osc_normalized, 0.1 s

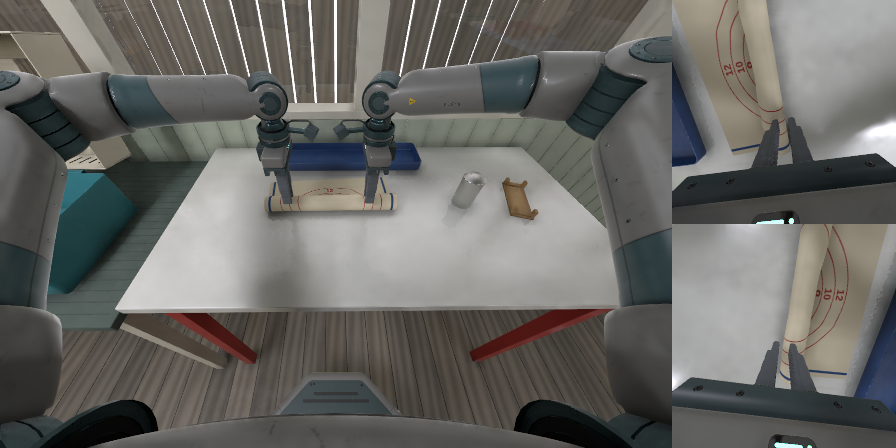R 608 -93 907, 0 -1 -100, 100 2 0, 18. L 605 135 907, 1 0 -100, -100 -1 -1, 18. Base. Head 0 49. Camera 134 0 1331, 66 0 -75, 0 -100 0

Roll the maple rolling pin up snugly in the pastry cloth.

[0.001, 0.001, -0.006, 0.000, 0.000, 0.000, 0.72, -0.001, 0.000, -0.010, 0.000, 0.000, 0.000, 0.72, 0.000, 0.000, 0.000, 0.000, 0.000]
